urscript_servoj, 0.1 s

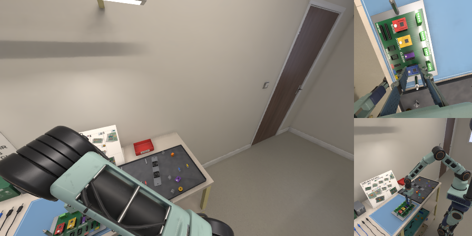R joints -52 47 -13 95 15 40 122, 423 355 53, 0 0 -100, 100 -2 0, 34. Torso joints 441. Base. Camera 0 94 742, 78 -38 -51, -44 -90 0
servoj([-0.9054, 0.8151, -0.2352, 1.6598, 0.2672, 0.6947, 2.1233])
rq_move(192)
set_torso([0.441])
set_base([0.000, 0.000, 0.0000])

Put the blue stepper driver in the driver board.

servoj([-0.8961, 0.8331, -0.2312, 1.6500, 0.2699, 0.6896, 2.1165])
rq_move(209)
set_base([0.000, 0.000, 0.0001])
